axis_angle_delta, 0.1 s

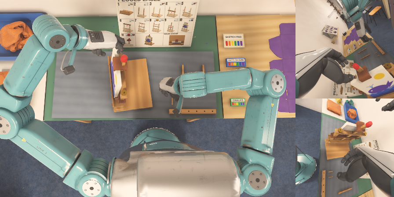R 325 -20 380, -23 -26 -94, 63 70 -35, 32, tips 15 24 124, 24 71 125, 6 71 125. L 457 202 505, 10 -3 -99, -29 96 -6, 36, tips 15 -21 125, 24 -72 126, 7 -72 126. Base. Camera 178 80 1154, 18 -1 -98, -1 -100 0

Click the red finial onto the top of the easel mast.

right position: 0.0 0.0 0.0; gripper: 3.3; thumb: 0.0 0.0 0.0; index: 0.0 0.1 0.0; middle: 0.0 0.0 0.0
left position: -0.4 1.7 -1.2; rotation: -0.27 -0.18 -0.95 9.5; gripper: 3.7; thumb: 0.0 0.1 0.0; index: 0.0 -0.1 0.0; middle: 0.0 -0.1 0.0
base: 0.0 0.0 0.0
